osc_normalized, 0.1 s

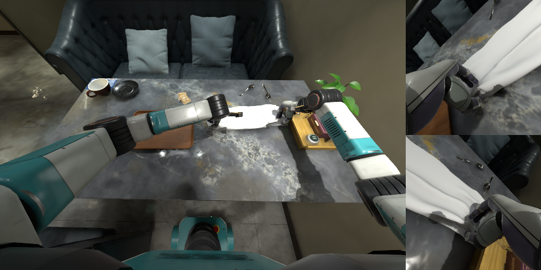R 553 -390 25, -13 -1 -99, 99 8 -13, 30, tips 15 26 122, 23 70 123, 6 70 123, -9 30 74, -18 31 66. L 513 -50 25, -12 -1 -99, -99 -8 12, 30, tips 15 -25 122, 24 -70 123, 6 -70 123, -8 -30 74, -19 -31 69. Camera 115 1 564, 53 1 -85, 2 -100 0

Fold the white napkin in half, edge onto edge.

[0.000, 0.001, 0.000, 0.000, 0.000, 0.000, 0.30, 0.000, 0.000, 0.000, 0.000, 0.000, 0.000, 0.000, 0.000, 0.000, -0.001, 0.001, 0.007, 0.000, 0.000, 0.000, -0.001, 0.001, 0.000, 0.000, 0.000, 0.000, 0.29, 0.000, 0.000, 0.000, 0.000, 0.000, 0.000, 0.000, 0.000, 0.000, 0.000, 0.000, 0.000, 0.000, 0.000, 0.000]
